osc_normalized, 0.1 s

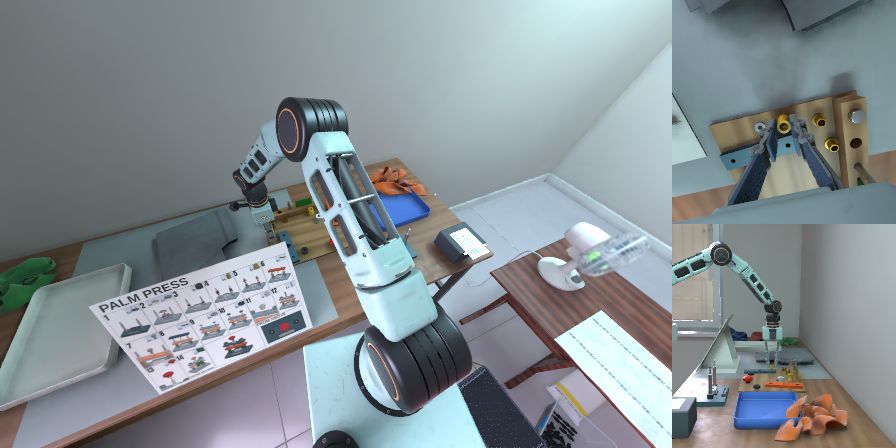R 546 255 44, 0 0 -100, 98 19 0, 21. Base. Camera -6 119 736, 62 -13 -78, -21 -98 0

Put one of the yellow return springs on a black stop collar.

[0.000, 0.000, 0.044, 0.000, 0.000, 0.000, 1.00, 0.000, 0.000, 0.000]
